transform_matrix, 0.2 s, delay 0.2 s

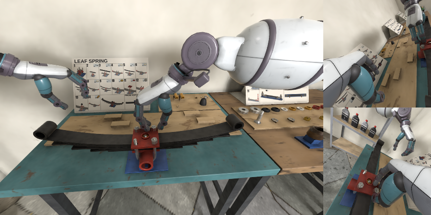R 598 -3 125, 1 -1 -100, 18 98 0, 22, tips 21 36 153, 34 79 154, 9 79 154. L 718 298 170, 17 -20 -97, -63 73 -26, 57, tips 21 -19 153, 30 -97 155, 6 -96 155. Base. Head -4 31. Camera 272 -7 388, 85 -6 -52, -7 -100 0
right matrix: -0.984 0.179 0.005 0.598 0.179 0.984 -0.005 -0.003 -0.006 -0.004 -1.000 0.125; gripper: 0.022; thumb: 0.021 0.036 0.153; index: 0.034 0.079 0.154; middle: 0.009 0.079 0.154
left matrix: -0.758 -0.629 0.171 0.718 -0.652 0.732 -0.197 0.298 -0.001 -0.261 -0.965 0.170; gripper: 0.057; thumb: 0.021 -0.019 0.153; index: 0.030 -0.097 0.155; middle: 0.006 -0.096 0.155
base: 0.000 0.000 0.000
head: -0.070 0.542

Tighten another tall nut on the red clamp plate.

right matrix: -0.855 -0.519 -0.001 0.598 -0.519 0.854 -0.006 -0.003 0.004 -0.005 -1.000 0.124; gripper: 0.023; middle: 0.009 0.080 0.154
left matrix: -0.758 -0.629 0.170 0.718 -0.652 0.732 -0.198 0.298 0.000 -0.261 -0.965 0.169
